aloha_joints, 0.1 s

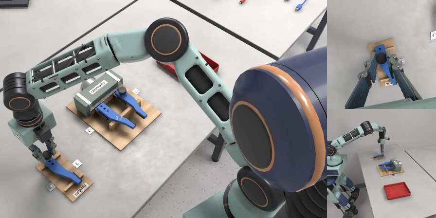R joints -6 62 60 81 -55 69 -124, 476 376 927, 1 0 -100, 30 -95 0, 24. Torso joints 385. Base. Camera -110 398 1845, 48 -35 -81, -53 -84 5
[-0.112, 1.074, 1.045, 1.418, -0.962, 1.196, -2.168, 0.17, 0.385, 0.000, 0.000, 0.000]

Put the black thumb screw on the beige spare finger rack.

[-0.113, 1.076, 1.043, 1.420, -0.965, 1.191, -2.165, 0.11, 0.385, 0.000, 0.000, 0.000]
